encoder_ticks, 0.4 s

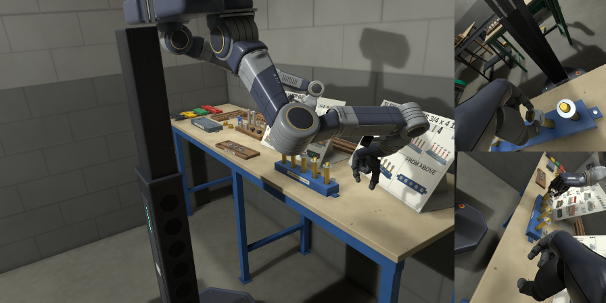R joints 84 50 -80 67 86 -90 -102, 376 -406 143, 0 0 -100, 14 99 0, 23, tips 16 20 124, 15 73 125, 7 43 74, -10 41 66, -22 39 60. L joints -7 64 -89 31 103 -94 -134, 439 -8 126, 0 1 -100, 99 17 0, 13, tips 15 -28 124, 15 -67 125, 7 -45 63, -10 -43 56, -22 -42 51. Torso joints 809. Base. Camera -357 -979 595, 43 83 -35, 87 -48 -8
3008,2621,1139,2815,3025,1021,884,23,16,20,124,15,73,125,7,43,74,-10,41,66,-22,39,60,1964,2780,1034,2399,3218,981,528,13,15,-28,124,15,-67,125,7,-45,63,-10,-43,56,-22,-42,51,809,0,0,2048

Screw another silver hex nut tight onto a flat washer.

3009,2621,1139,2817,3025,1021,884,23,16,20,124,15,73,125,7,43,74,-10,41,66,-21,39,60,1964,2780,1034,2399,3219,981,528,25,15,-19,124,15,-74,125,7,-44,70,-10,-42,62,-21,-40,56,809,0,0,2048
